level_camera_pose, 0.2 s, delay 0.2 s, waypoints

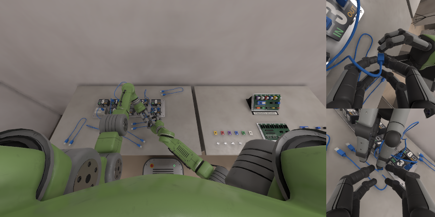R -77 764 321, -39 65 65, 62 -33 71, 23, tips 18 -20 147, 18 19 147, -18 17 146, -18 -17 146. L -118 745 325, 43 74 -52, 39 -67 -63, 8, tips 18 12 145, 18 -12 145, -18 -5 147, -18 4 147. Base. Head 0 60. Camera 844, 0 87 49, 100 0 0
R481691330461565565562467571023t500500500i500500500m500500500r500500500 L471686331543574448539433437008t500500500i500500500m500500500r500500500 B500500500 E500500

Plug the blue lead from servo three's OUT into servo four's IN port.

R486686325462565565563466570027t500499500i500503500m500504501r500495501 L469686332541576450535436431000t500471482i500540472m500543466r500458466 E499500
